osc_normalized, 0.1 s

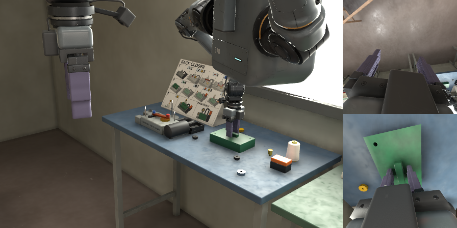R -188 -479 874, 0 0 -100, 91 42 0, 36. L 541 374 1353, 0 0 -100, 0 -100 0, 94. Base. Camera 587 1011 1550, -29 -90 -33, -95 31 1

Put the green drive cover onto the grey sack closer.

[-0.001, 0.002, -0.002, 0.000, 0.000, 0.000, 1.00, 0.000, 0.000, 0.000, 0.000, 0.000, 0.000, -1.00, 0.000, 0.000, 0.000]
